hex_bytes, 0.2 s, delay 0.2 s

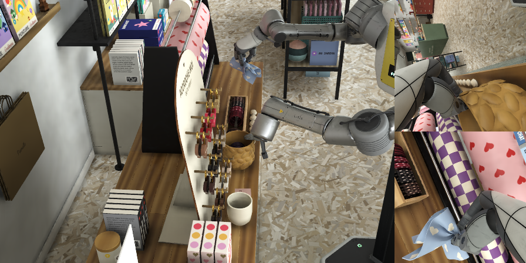R 138 977 1930, -12 93 35, -96 -2 -28, 1, tips 16 32 134, 19 51 134, 7 48 68, -11 47 60. L 131 1047 1483, -58 58 57, -77 -17 -62, 0, tips 17 -39 134, 18 -55 135, 7 -49 68, -12 -47 60. Camera 1140, -3 56 82, 100 6 0

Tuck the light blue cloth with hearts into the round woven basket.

800800800800800800FFF800800800800800800800800800800800800800800800800800800FEB800800800800800800800800800800800800
